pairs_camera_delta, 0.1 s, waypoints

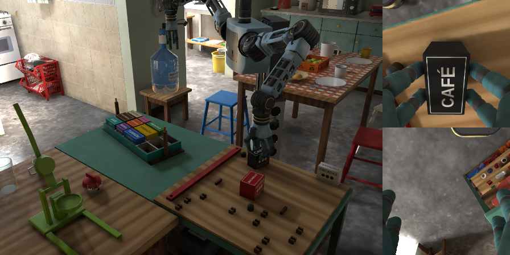R -107 -471 1995, 2 89 45, 18 44 -88, 112, tips 19 -66 131, 19 66 131, -19 66 131, -19 -66 131. L 265 99 1381, 2 89 45, 57 36 -74, 43, tips 19 30 131, 19 -30 131, -19 -30 131, -19 30 131. Base. Camera 779, -2 -89 -45

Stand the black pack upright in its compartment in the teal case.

R: position x=+0 y=+0 z=+0 rotation rx=-0.1 ry=+0.0 rz=+0.0 | L: position x=+0 y=+0 z=+0 rotation rx=+0.0 ry=+0.2 rz=-0.1 grip=-20 thumb thumb_x=+0 thumb_y=-17 thumb_z=-5 index index_x=+0 index_y=+27 index_z=-9 middle middle_x=+0 middle_y=+26 middle_z=-9 ring ring_x=+0 ring_y=-26 ring_z=-9 | base forward=-1 left=+0 turn_left=+0.0
